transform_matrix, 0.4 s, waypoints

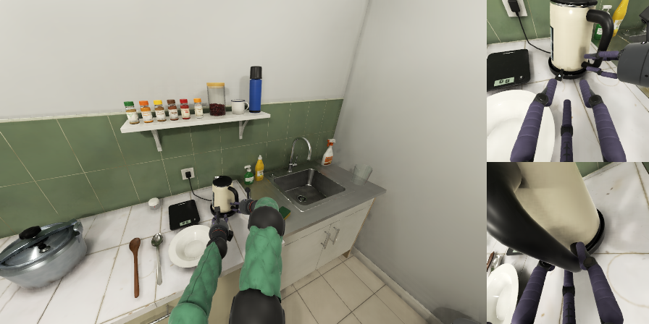R 311 -774 89, 81 -33 -48, -38 -93 0, 33. L 318 -613 136, 39 -84 -38, -70 -54 46, 42. Camera 4 -92 769, 31 -83 -46, -94 -35 0
right matrix: 0.443 -0.376 0.814 0.311 -0.181 -0.927 -0.330 -0.774 0.878 -0.001 -0.479 0.089; gripper: 0.033
left matrix: 0.595 -0.701 0.394 0.318 -0.086 -0.543 -0.835 -0.613 0.799 0.463 -0.383 0.136; gripper: 0.042

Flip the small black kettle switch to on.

right matrix: 0.427 -0.484 0.764 0.318 -0.231 -0.875 -0.425 -0.761 0.874 0.005 -0.486 0.089; gripper: 0.000
left matrix: 0.601 -0.697 0.391 0.310 -0.105 -0.553 -0.827 -0.598 0.792 0.456 -0.405 0.143; gripper: 0.072
